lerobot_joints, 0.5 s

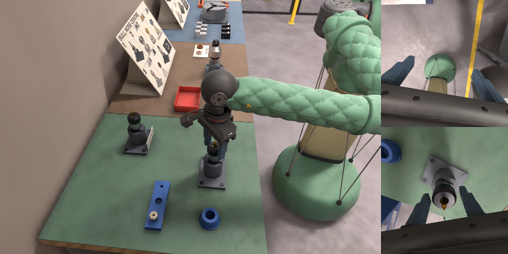R joints 85 -23 79 98 93 100 143, 759 -532 121, -1 0 -100, -61 -79 0, 56. L joints 105 39 -84 116 -73 99 -101, 636 78 278, 0 0 -100, 0 -100 0, 110. Torso joints 615. Camera 1250 -420 677, -68 -26 -69, -35 94 -1
{"right_j1.pos": 85.5, "right_j2.pos": -22.6, "right_j3.pos": 78.7, "right_j4.pos": 98.0, "right_j5.pos": 93.1, "right_j6.pos": 99.9, "right_j7.pos": 142.6, "right_grip.pos": 51, "left_j1.pos": 105.3, "left_j2.pos": 38.9, "left_j3.pos": -83.6, "left_j4.pos": 116.3, "left_j5.pos": -72.6, "left_j6.pos": 98.8, "left_j7.pos": -100.6, "left_grip.pos": 100, "t1.pos": 615.2}

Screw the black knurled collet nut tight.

{"right_j1.pos": 84.6, "right_j2.pos": -22.6, "right_j3.pos": 77.7, "right_j4.pos": 98.2, "right_j5.pos": 93.8, "right_j6.pos": 100.3, "right_j7.pos": 93.5, "right_grip.pos": 51, "left_j1.pos": 105.3, "left_j2.pos": 38.9, "left_j3.pos": -83.6, "left_j4.pos": 116.3, "left_j5.pos": -72.6, "left_j6.pos": 98.8, "left_j7.pos": -100.6, "left_grip.pos": 100, "t1.pos": 615.1}
